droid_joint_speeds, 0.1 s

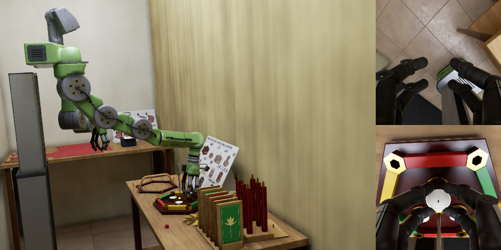R joints -13 41 13 24 147 108 -115, 575 -75 60, -20 -2 -98, 6 -100 1, 11, tips 19 -13 146, 18 15 146, -18 14 146, -18 -13 146. L joints 70 -17 79 45 128 137 -167, 223 593 200, -1 0 -100, 71 -71 0, 30, tips 18 23 147, 18 -23 147, -18 -23 147, -18 23 147. Torso joints 759. Base. Camera 55 -1760 642, 30 94 -14, 95 -31 -6

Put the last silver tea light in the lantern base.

[-0.02, 0.13, -0.16, -0.07, 0.03, -0.13, 0.05, 1.00, 0.000, 0.000, 0.000, 0.000, 0.000, 0.000, 0.000, 0.000, 0.000, 0.000, 0.000, 0.000, 0.00, 0.01, -0.01, -0.01, 0.00, 0.00, 0.00, 0.76, 0.000, 0.000, 0.000, 0.000, 0.000, 0.000, 0.000, 0.000, 0.000, 0.000, 0.000, 0.000, 0.000, 0.000, 0.000, 0.00]
